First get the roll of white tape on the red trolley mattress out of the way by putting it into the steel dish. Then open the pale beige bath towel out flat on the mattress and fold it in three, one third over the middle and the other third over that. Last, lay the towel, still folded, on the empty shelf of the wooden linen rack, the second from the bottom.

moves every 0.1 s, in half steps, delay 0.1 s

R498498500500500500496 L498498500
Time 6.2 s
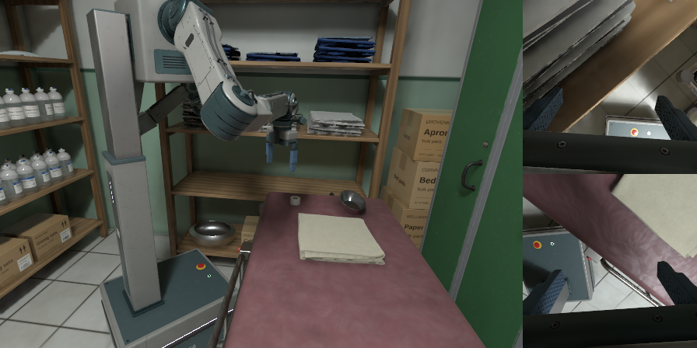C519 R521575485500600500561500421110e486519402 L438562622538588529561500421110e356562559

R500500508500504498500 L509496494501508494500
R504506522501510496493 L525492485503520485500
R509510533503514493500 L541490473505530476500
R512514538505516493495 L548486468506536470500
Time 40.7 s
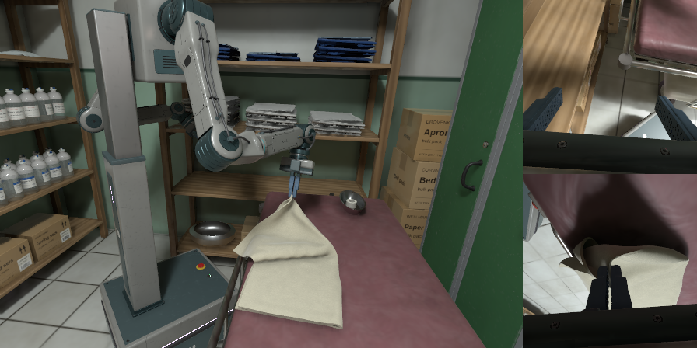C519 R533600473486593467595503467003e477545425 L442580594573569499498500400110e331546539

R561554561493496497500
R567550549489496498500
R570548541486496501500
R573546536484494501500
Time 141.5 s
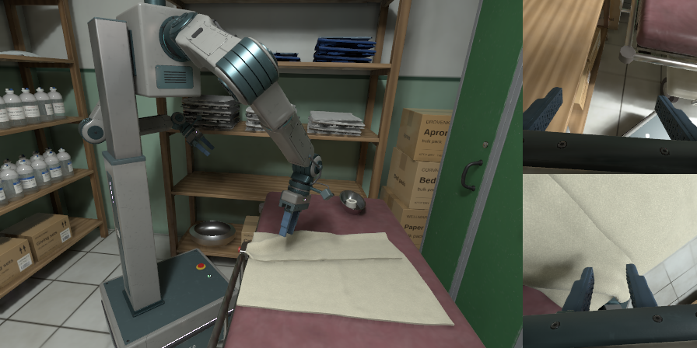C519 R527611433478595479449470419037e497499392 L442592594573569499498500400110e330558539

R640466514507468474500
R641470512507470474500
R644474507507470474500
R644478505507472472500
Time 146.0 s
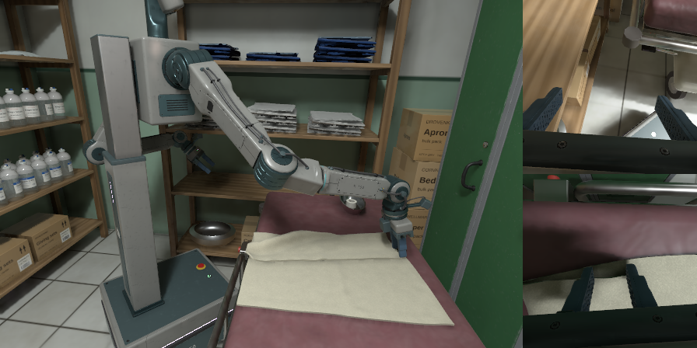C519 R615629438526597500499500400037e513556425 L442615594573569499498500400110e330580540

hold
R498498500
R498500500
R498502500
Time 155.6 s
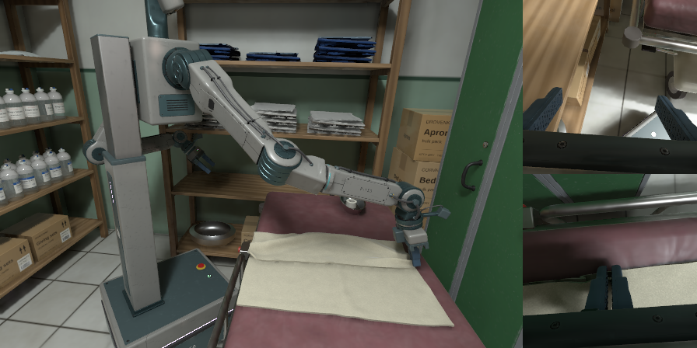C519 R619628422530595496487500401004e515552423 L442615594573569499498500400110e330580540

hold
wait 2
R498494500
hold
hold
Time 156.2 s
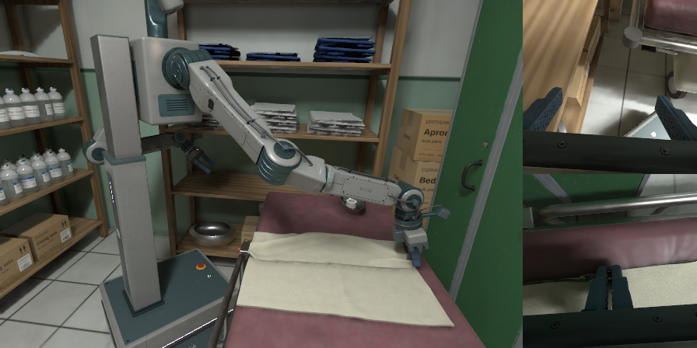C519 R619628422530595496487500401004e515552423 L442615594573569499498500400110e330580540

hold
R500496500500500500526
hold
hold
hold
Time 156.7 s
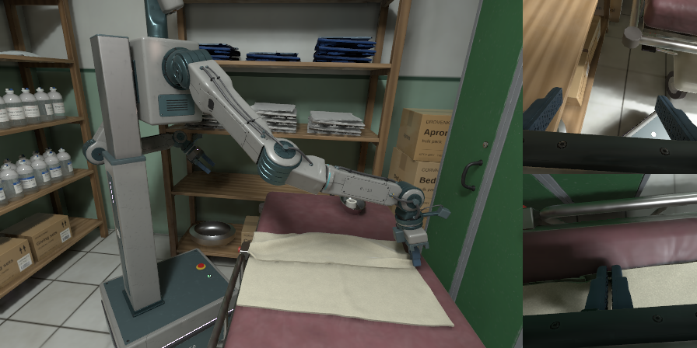C519 R619628422530595496487500401004e515552423 L442615594573569499498500400110e330580540

hold
hold
R496492499500500500503
R490468490
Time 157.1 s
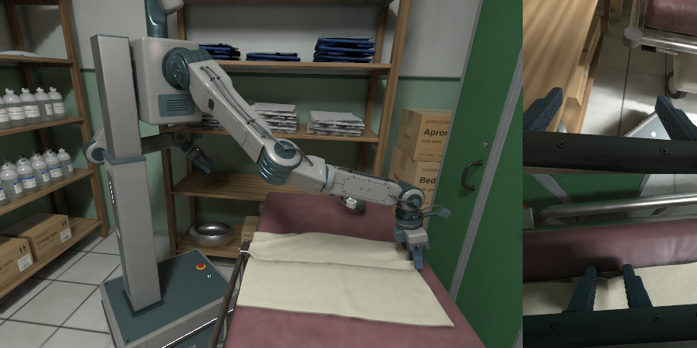C519 R619628422530595496487500401030e515552423 L442615594573569499498500400110e330580540

R483446475
R470444445
R458460417501500504503
R450478394503498504500
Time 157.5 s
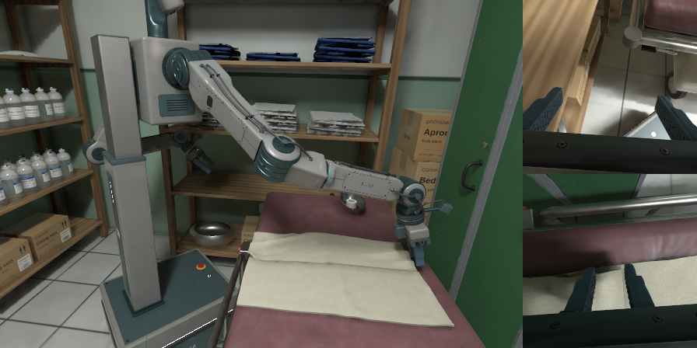C519 R617622418530595496487499401033e513547416 L442615594573569499498500400110e330580540

R448486386503498505500
R446492385
R446496387501498504500
R449504390
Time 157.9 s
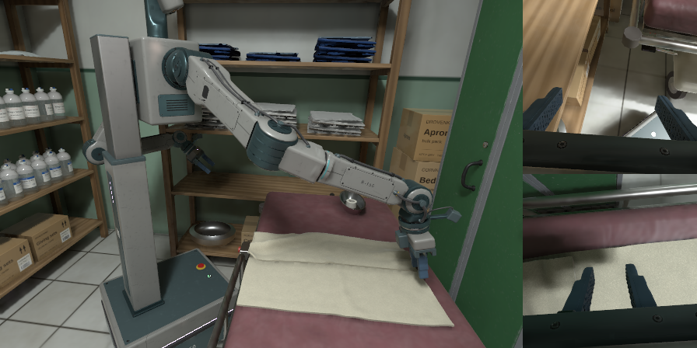C519 R609620401528596497488500401036e509536406 L442615594573569499498500400110e330580540

R452512394
R453520399500500502500
R457524409
R468518435
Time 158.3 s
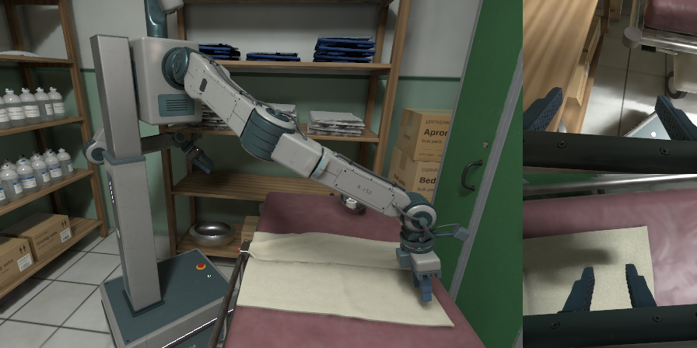C519 R601622383526596498489501401036e506531401 L442615594573568499498500400110e330580540

hold
hold
hold
hold
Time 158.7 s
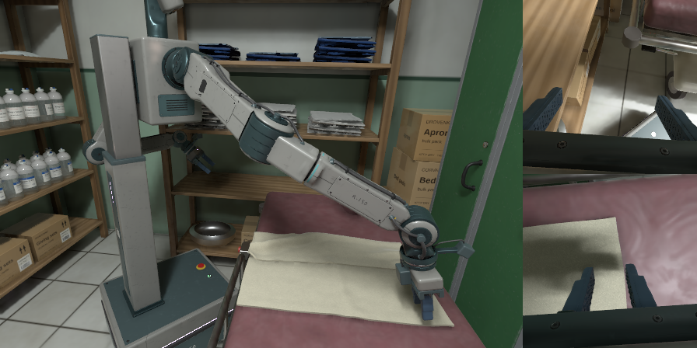C519 R598625375526597498489501401036e506532401 L442615594573569499498500400110e330580540

R498518502498500500500
R501536506
R502538508498500500500
hold
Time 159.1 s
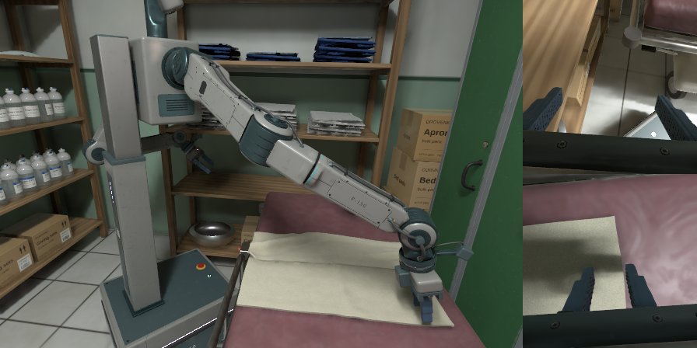C519 R598627375526597497489500401036e506535403 L442615594573568499498500400110e330580540

hold
hold
hold
hold
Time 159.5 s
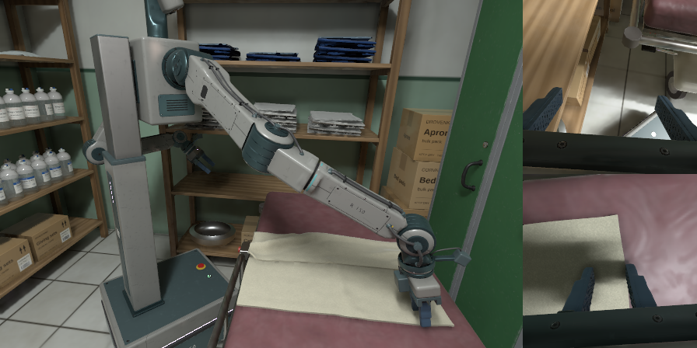C519 R598630375525597497489499401036e507539406 L442615594573569499498500400110e330580540

hold
R498500500
R498500500
hold
R498500500500500500493
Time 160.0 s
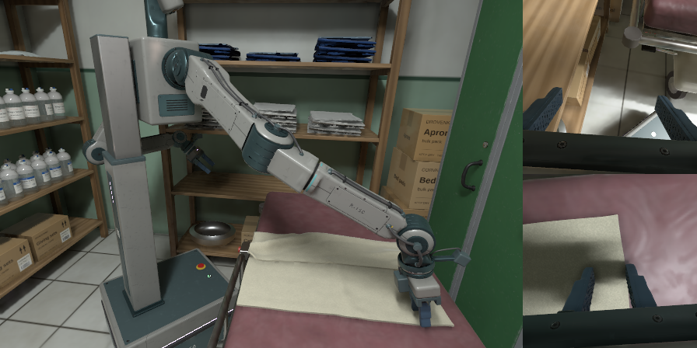C519 R598630375526597497489499401036e507539406 L442615594573568499498500400110e330580540

R498502500
R498502500500500500493
hold
hold
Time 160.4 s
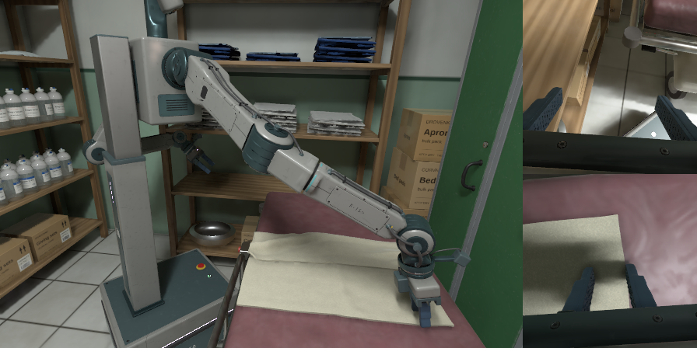C519 R598630375526597497489500401036e507539406 L442615594573568499498500400110e330580540

hold
R498502500500500500493
hold
hold
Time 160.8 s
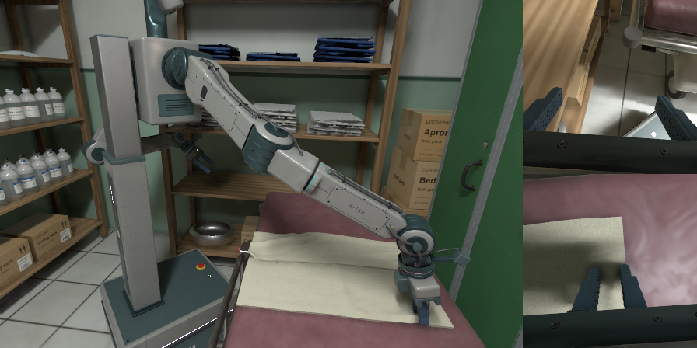C519 R598630375526597497489500401023e507539406 L442615594573568499498500400110e330580540

hold
R498502502500500500494
hold
hold
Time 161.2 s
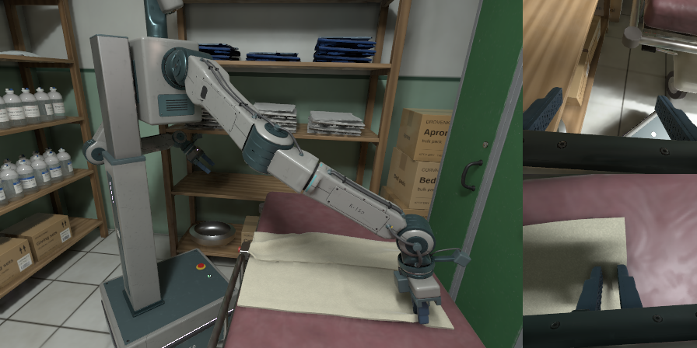C519 R598630375526597497489499401017e507539406 L442615594573568499498500400110e330580540

hold
R498502500500500500493
hold
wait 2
R498504500500500500496
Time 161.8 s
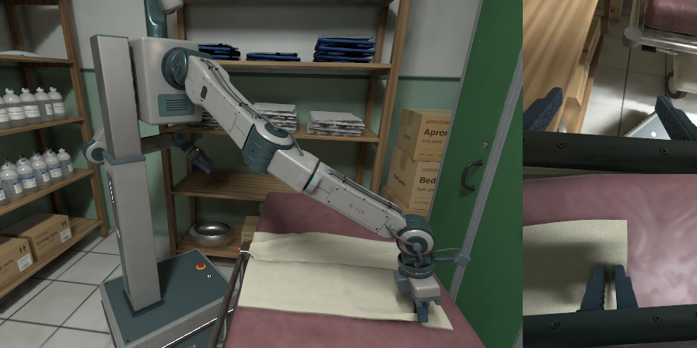C519 R598630375526597497489499401011e507539406 L442615594573568499498500400110e330580540

hold
R498502502
hold
hold
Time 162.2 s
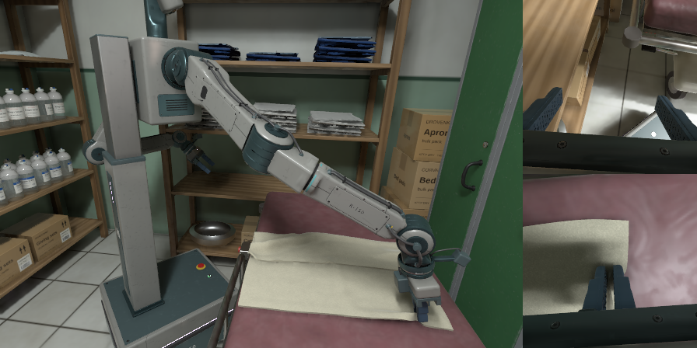C519 R598630375526597496489499401008e507539406 L442615594573568499498500400110e330580540

hold
hold
R498504500
R498502500
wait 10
R498504500
hold
R498502500
hold
hold
hold
hold
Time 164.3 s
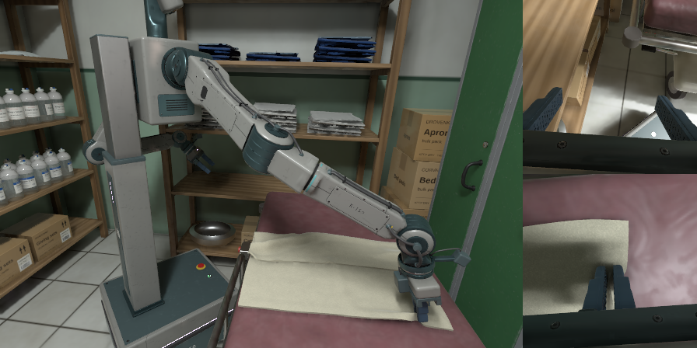C519 R598630375526597497489499401008e507539406 L442615594573568499498500400110e330580540

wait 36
R500474508498500502500
R498448521497500507500
R499418543493500516500
R495402566489500525500
R495398585484500530500
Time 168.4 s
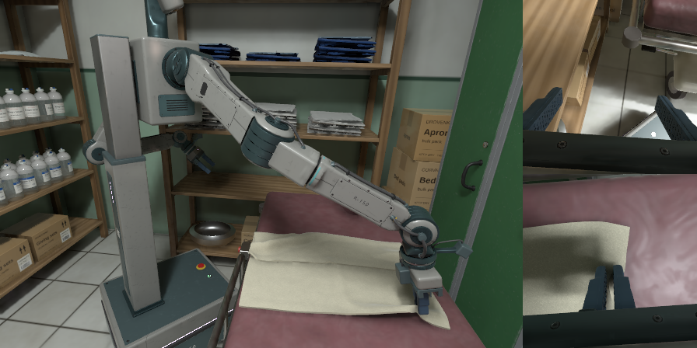C519 R598625378522597495489497401008e506533402 L442615593573569499498500400110e330580540

R496404591481498535500
R495416595479496537500
R495428597477494537500
R494440599473494538500
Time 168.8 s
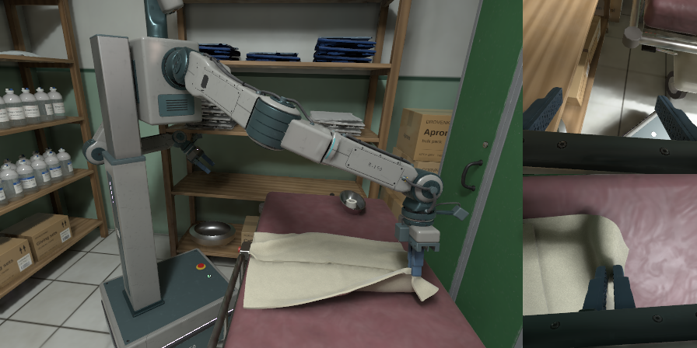C519 R598610392505599486492486401008e510525402 L442615594573568499498500400110e330580540

R495450603471492537500
R496464611468492533500
R499478615467492529500
R504498620466490525500
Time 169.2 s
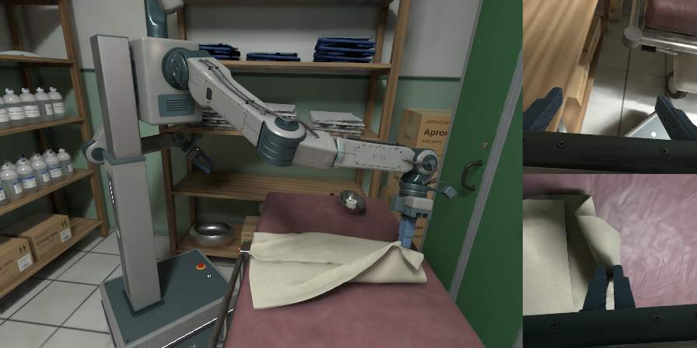C519 R597602408486594470500470405008e516538413 L442615594573569499498500400110e330580540

R506514621466490521500
R508530621467488517500
R510540616468488513500
R508550607471488508500
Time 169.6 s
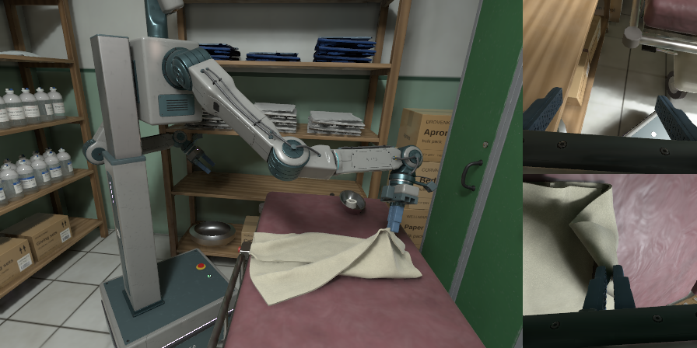C519 R598604426476585453510454412008e522554435 L442615594573569499498500400110e330580540

R507558594475490505500
R507564582480490502495
R505570573484492501500
R503574567486492501500
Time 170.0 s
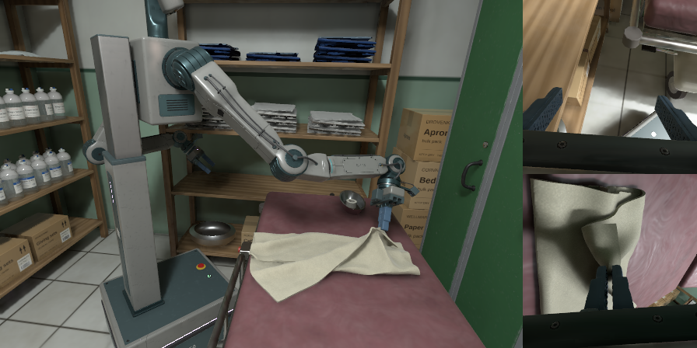C519 R600613442476576439517442421005e525563456 L442615594573569499498500400110e330580539

R504572560488492500500
R503552544
hold
hold
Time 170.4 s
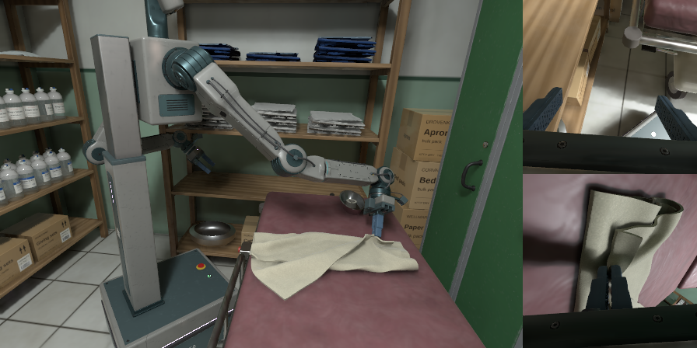C519 R601625452478571433521436426003e527565471 L442615594573569499498500400110e330580539

hold
hold
hold
hold
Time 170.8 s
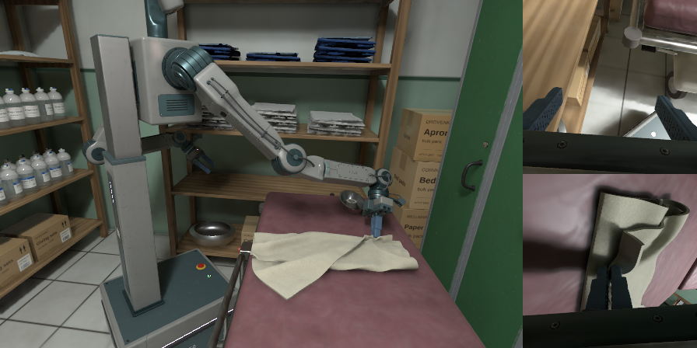C519 R601626453479571433521436426003e527565473 L442615594573569499498500400110e330580539

hold
hold
hold
hold
R498496498
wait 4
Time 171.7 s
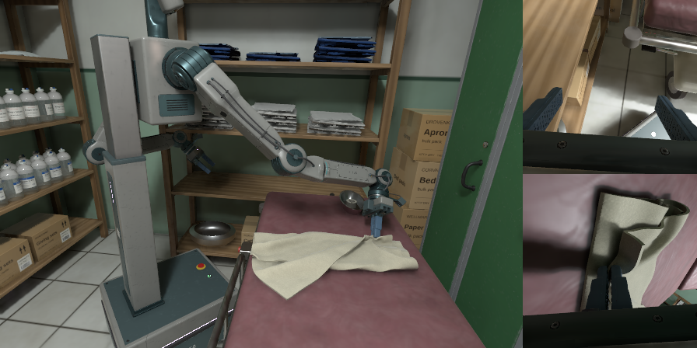C519 R601626453479571433521436426003e527565472 L442615594573569499498500400110e330580539

R498494500500500498510
R498490502500500498523
R498486502
R499486504502500500524
R504492507513502493500
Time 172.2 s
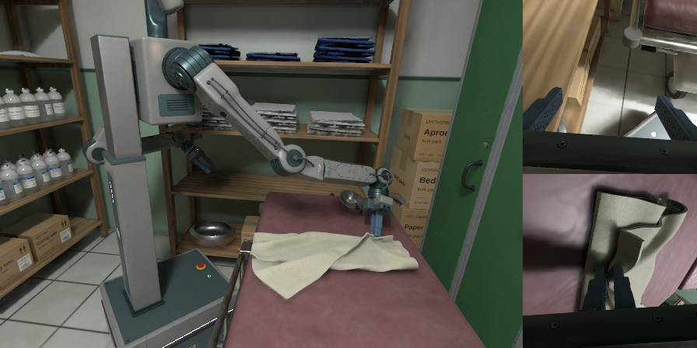C519 R601625453479571433521436426019e526565472 L442615594573569499498500400110e330580539

R509498513526506487500
R513502516537508482500
R516502519541508479503
R522502526543510479500
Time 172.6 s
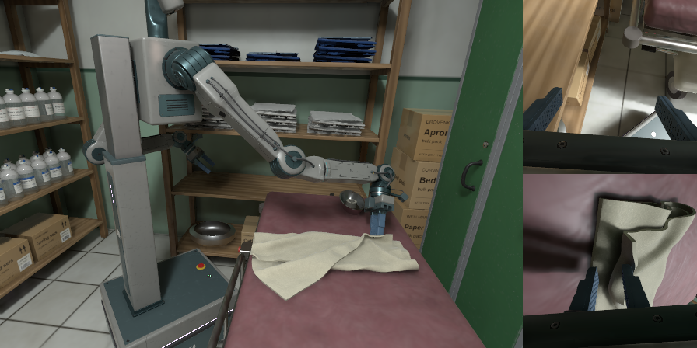C519 R603626455483581444514446417030e525566467 L442615594573569499498500400110e330580539

R529500533543512479500
R541498543543514479500
R551492549541516479510
R549468551541518481500
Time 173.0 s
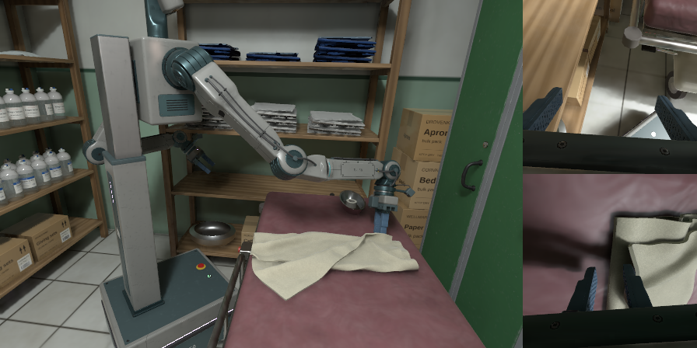C519 R608626461490593466503466406040e525564461 L442615594573569499498500400110e330580539

R542442546537518482500
R525446532528514488500
R512464518
hold
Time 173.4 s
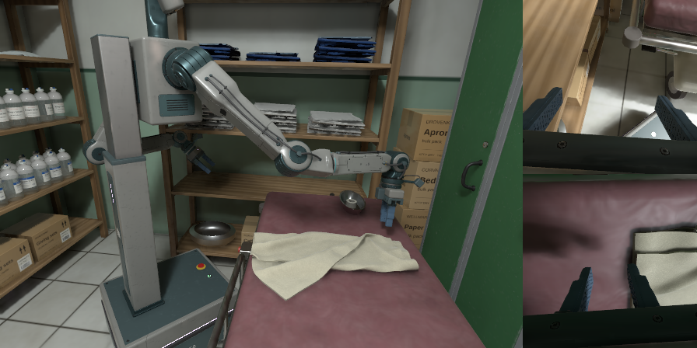C519 R615620468496599485492485402040e528560459 L442615594573569499498500400110e330580539

hold
hold
hold
R496492501 L498494500
R496482501e500486500 L498484500e502488500
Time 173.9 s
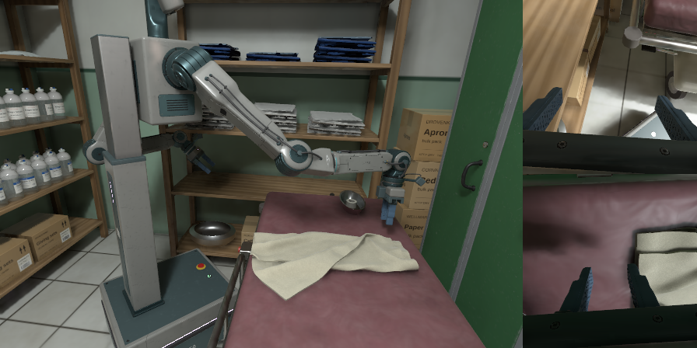C519 R615619468496599487491486401040e529560458 L442615594573569499498500400110e330580539

R498466500e500470500 L498470500e502470500
R498450498e500454500 L498452500e500454500
R498434498e502446498 L498438500e502448500
R496432501e500444498 L496434501e502446500
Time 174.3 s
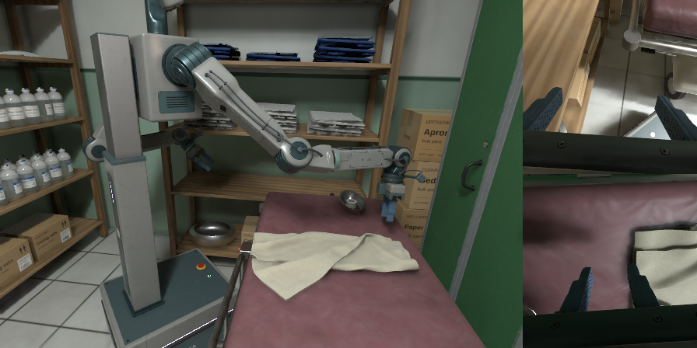C519 R615615468496599487491486401040e528556458 L442611594573569499498500400110e330577539

R498434500e500444500 L498438500e502446500
R498438500e500444500 L498440500e502446500
R498440500e500444502 L498442500e502446500
R498440500e500444500 L498442500e502446500
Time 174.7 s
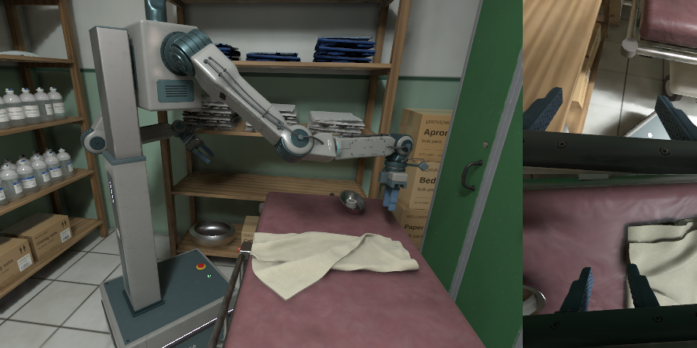C519 R615604468496599487491486401040e528547457 L442600594573569499498500400110e330568540

R498442500e500446502 L498444498e500446500
R498444500e500446502 L498446498e502446500
R498444500e500446502 L498446498e502446500
R496450501e500446502 L498452500e500446500
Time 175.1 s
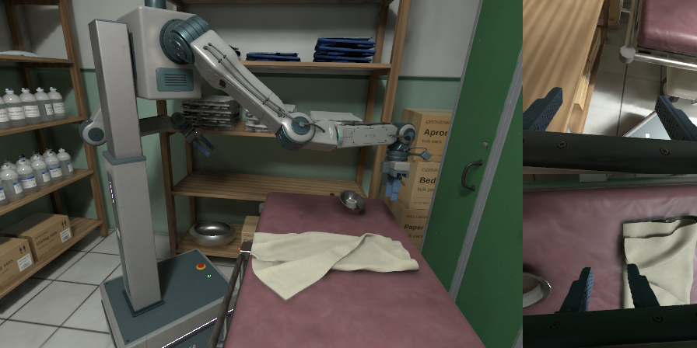C519 R615595468496599487491486401040e528538457 L442591594573569499498500400110e330559539

R496460501e499452504 L498464500e500450500
hold
hold
R498496500
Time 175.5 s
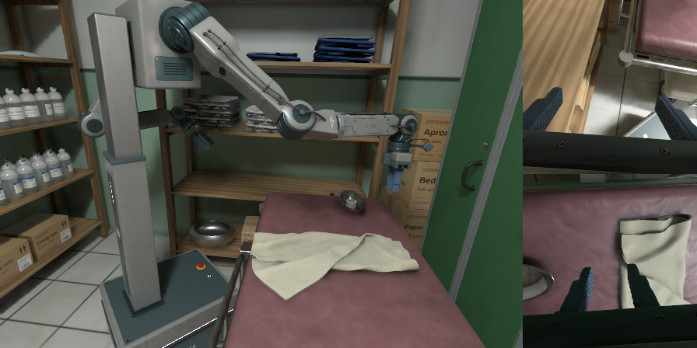C519 R615589468496599487491486401040e528530458 L442585594573569499498500400110e330551539

L498496500
hold
hold
R461506471502500502500
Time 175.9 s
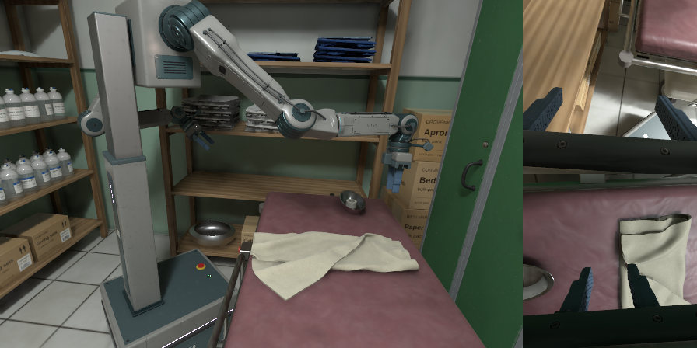C519 R615589468496599487491486401040e528530458 L442585594573569499498500400110e331550539

R427518443505500505500
R397528417508500509500
R388528411510500508500
R385530409510500510500
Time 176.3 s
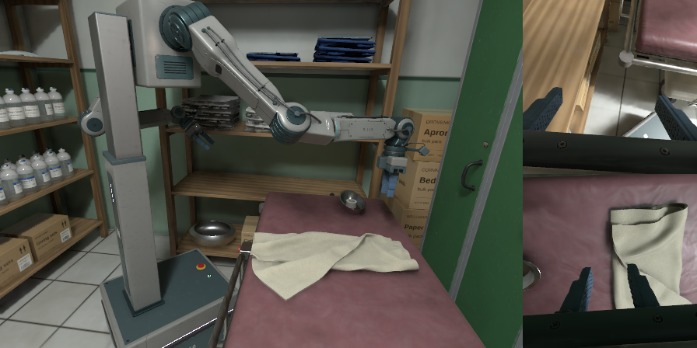C519 R607592461494599489491488401040e522532446 L442585594573569499498500400110e330550539

R384530412510500510503
R384530412510502510500
R386530411510502510500
R385530409510502510500
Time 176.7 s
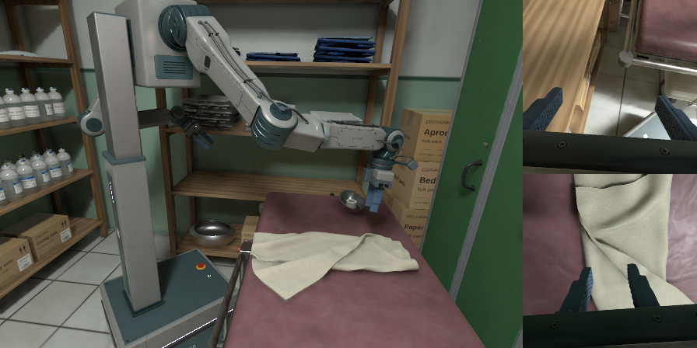C519 R589598447489599494492493401042e509528423 L442585594573568499498500400110e330550539

R385530409512500510500
R385530409512500510500
R386530411510500510500
R386528411510502510500
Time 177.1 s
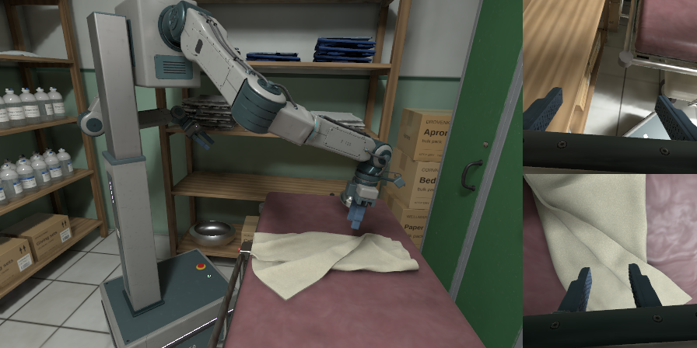C519 R570603432484599500492499400043e500514404 L442585594573568499498500400110e330550540

R386528411510502510503
R388528411510500510500
R388530411510500510500
R390532412508500509500
